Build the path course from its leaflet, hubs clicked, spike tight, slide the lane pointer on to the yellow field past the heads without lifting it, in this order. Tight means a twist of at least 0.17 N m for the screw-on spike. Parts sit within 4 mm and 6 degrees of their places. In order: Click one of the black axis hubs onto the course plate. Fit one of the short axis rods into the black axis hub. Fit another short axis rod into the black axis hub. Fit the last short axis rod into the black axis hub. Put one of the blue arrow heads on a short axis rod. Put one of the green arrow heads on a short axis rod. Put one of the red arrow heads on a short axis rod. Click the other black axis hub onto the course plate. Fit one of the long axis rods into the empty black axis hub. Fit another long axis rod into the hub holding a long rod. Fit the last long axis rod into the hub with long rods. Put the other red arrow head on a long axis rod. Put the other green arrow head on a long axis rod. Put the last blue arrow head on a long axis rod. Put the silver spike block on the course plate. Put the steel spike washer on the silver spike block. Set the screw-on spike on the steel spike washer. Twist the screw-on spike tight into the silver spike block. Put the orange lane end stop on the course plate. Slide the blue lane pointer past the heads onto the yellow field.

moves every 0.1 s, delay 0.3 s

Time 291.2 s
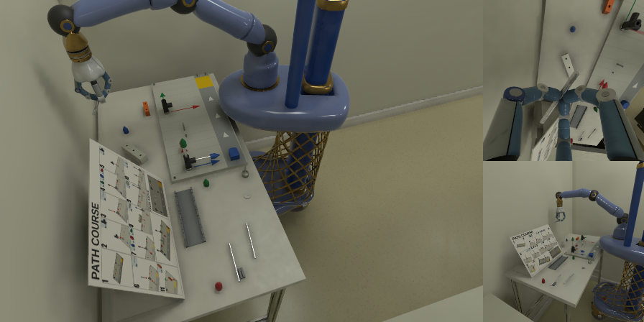C550 R392650441500600500600500500003t500486633i507505632m494504633e462590482

B476533501
B475535501
B474535501
B474535501
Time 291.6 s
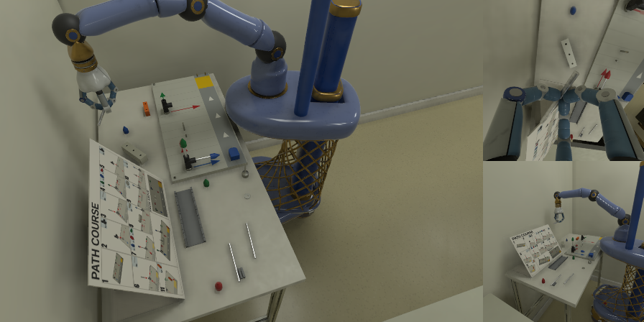C550 R400650428500600500600500500003t500486633i507505632m494504633e470589469

B475534501
B477532500
B479529500
B481525500
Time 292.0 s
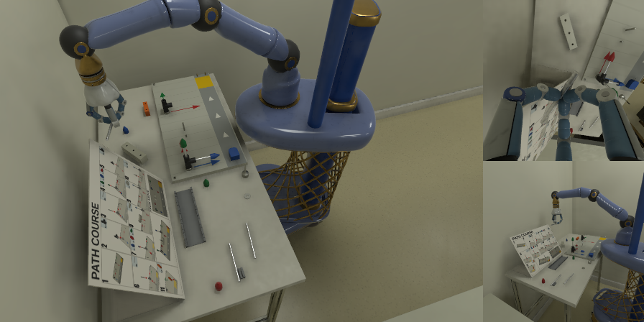C550 R410650412500600500600500500003t500486633i507505632m494504633e480589453

B484521501
B488516501
B492511500
hold
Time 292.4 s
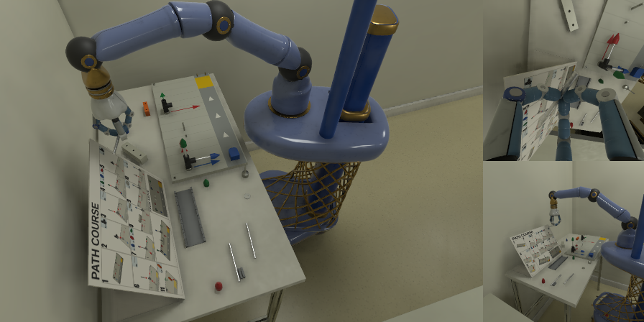C550 R417650401500600500600500500003t500486633i507505632m494504633e487589442

hold
hold
hold
hold
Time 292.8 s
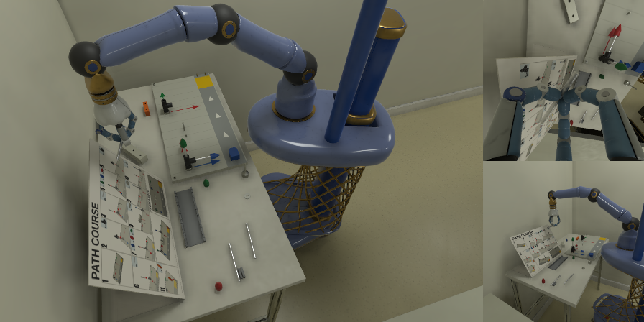C550 R419650398500600500600500500003t500486633i507505632m494504633e489589439

hold
R500503510500507500500
R499508522500516500500
R498512535500529500500
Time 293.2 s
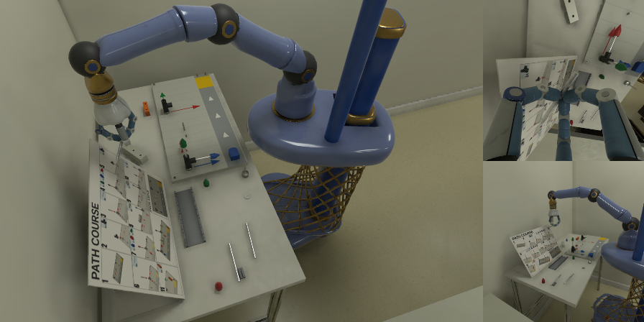C550 R419650398500600500600500500003t500486633i507505632m494504633e489589439

R497515544500540500500
R498516547500547500500
R498516546500550500500
R498515542501551500500
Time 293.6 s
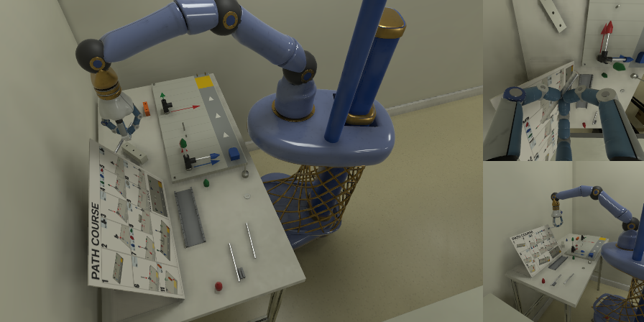C550 R418655411500600500593500463003t500486633i507505632m494504633e491584445

R498514539501551500500
R498513537501551500500
R498513537501551500500
R498512535501550500500e501499500
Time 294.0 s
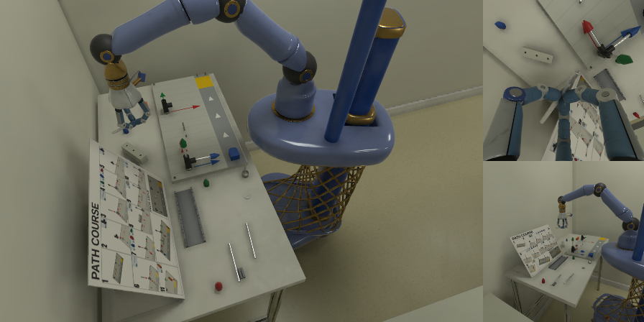C550 R418661429500600500544500410003t500486633i507505632m494504633e494580450

R498512533500550501500i495496496m506496495
R498511532500551501500t500505497i494496495m506495495
R498511533501551500500i493495495m507495494
R498511532501551500500t500506496i492495494
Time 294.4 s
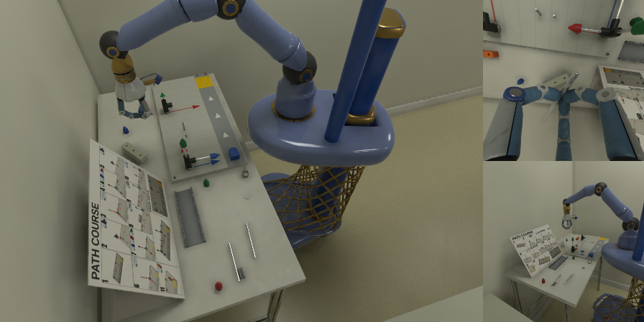C550 R417667444500600500472500404003t500486633i507504632m494504633e494579452

R499512531501551500500m508494493
R499512531500551500500t500507496i491494493m509494492
R498511531500551500500m510493492e493508498
R498511531501551500500t500508495i490494492m510493491
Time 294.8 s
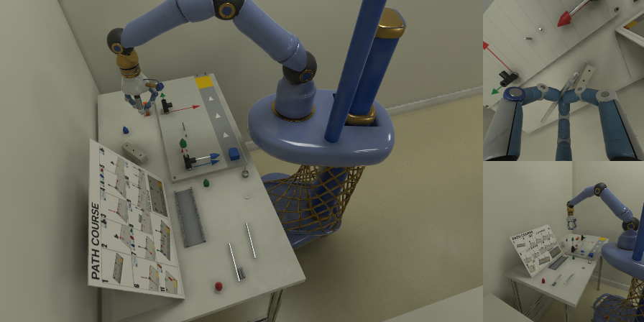C550 R416672457500600500414500449003t500486632i506504632m494504633e492580452

R498511531501550500500i489493491m511493491
R498511532501550501500t500509495m511492490
R499511532500551501500t500509494i488492490m512492489
R499511531500551501500t500510493i488492489m513491488
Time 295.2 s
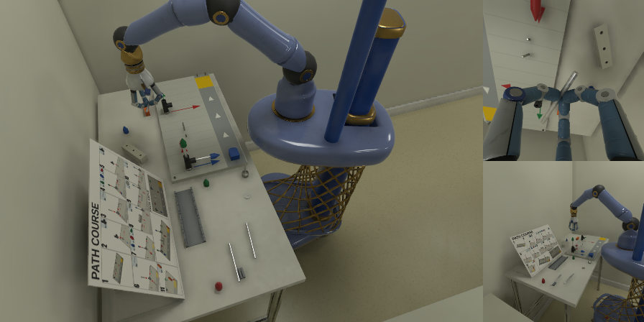C550 R416677470500600500402500520003t500487632i506504632m495504633e489584452

R498512532501551500500i487492489
R498512534501551500500t500511493i486491488m514491487
R498512534500551500500i486491487e486517504
R498512535500551501500t500512492i485491487m515490486e486519505
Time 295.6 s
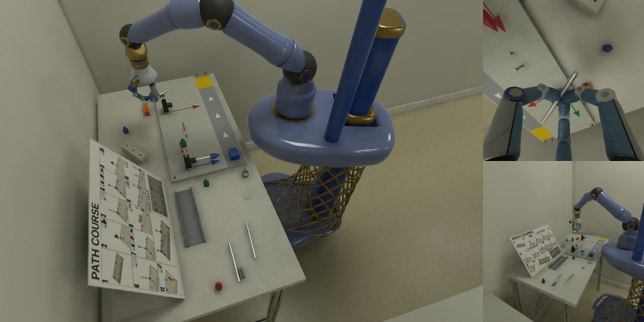C550 R415682484500600500442500581002t500487632i506504632m495504633e485589454

R498513536501550501500i485490486m516490485
R498514537501550501500t500513491i484490485m516489484
R498514539500551501500
R497516543500551500500i483490484m517489483
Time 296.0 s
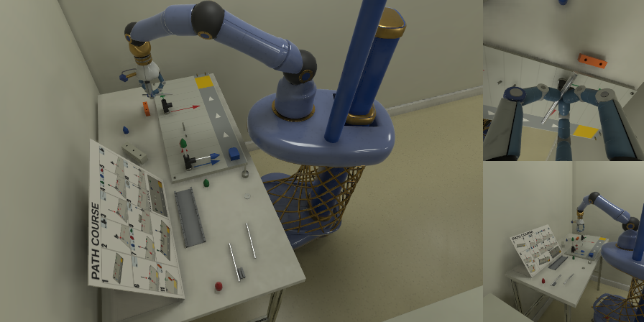C550 R415687498500600500512500599002t500487632i506504632m495504633e479597457

R498518545500550500500t500514490i483489483m518488482
R498522543501548500500i482489482
R499525537501542501500t500515490m519488481
R500522521501527501500t500515489i481488481m519488480
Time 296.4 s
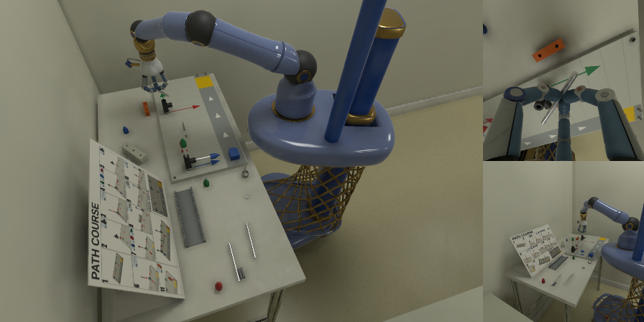C550 R414694516501600500576500565002t500487632i506504632m495504632e473607466

R501515505500512501500t500516488i480488480m520487479
R501507498i480488479e498505496
R500503498m520487478
R500501499501500500500t500517487i479487478m521486477
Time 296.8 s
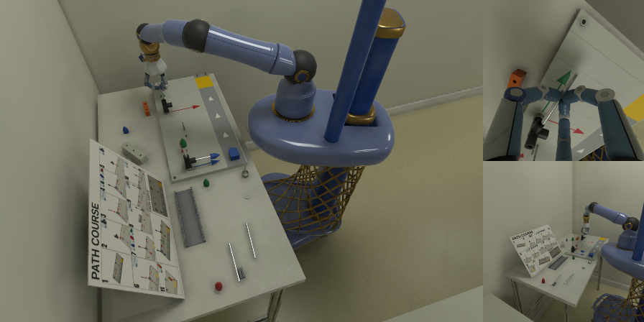C550 R414703526500600500596500528002t500487632i506504632m495504632e470615472

Ri479487477m521486476
R501500500500500500500i478487476
hold
R500500500m522486476
